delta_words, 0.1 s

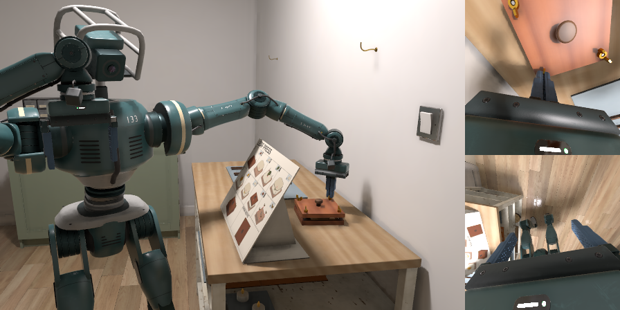R -305 182 729, 0 100 0, -85 0 -53, 110. L 361 449 1279, 0 100 0, -85 0 52, 2. Base. Camera 516, 0 23 97, 100 0 0

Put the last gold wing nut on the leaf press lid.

R right 1 tipaway 0 L left 1 down 2 near 1 cw 7 open 40 B500500500
